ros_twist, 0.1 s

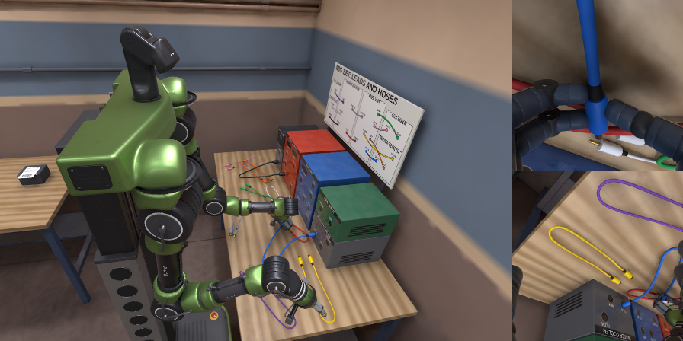R 432 -266 222, 24 30 -93, -78 62 0, 126, tips 0 -75 145, 12 74 147, -12 74 147. L 547 265 16, 24 17 -96, -58 82 -1, 10, tips 0 14 128, 12 -15 131, -12 -13 130. Base. Camera 156 -703 1061, 19 80 -56, 98 -20 4

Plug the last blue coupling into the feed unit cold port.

right_twist: {linear: {x: 0.000, y: 0.000, z: 0.000}, angular: {x: 0.00, y: 0.00, z: 0.00}}
right_gripper: {position: 0.126}
right_thumb: {thumb_x: 0.000, thumb_y: 0.000, thumb_z: 0.000}
right_index: {index_x: 0.000, index_y: 0.000, index_z: 0.000}
right_middle: {middle_x: 0.000, middle_y: 0.000, middle_z: 0.000}
left_twist: {linear: {x: 0.021, y: 0.002, z: 0.034}, angular: {x: -0.02, y: 0.01, z: -0.31}}
left_gripper: {position: 0.000}
left_thumb: {thumb_x: 0.000, thumb_y: 0.000, thumb_z: 0.000}
left_index: {index_x: 0.000, index_y: 0.000, index_z: 0.000}
left_middle: {middle_x: 0.000, middle_y: 0.000, middle_z: 0.000}
cmd_vel: {linear: {x: 0.000, y: 0.000}, angular: {z: 0.00}}
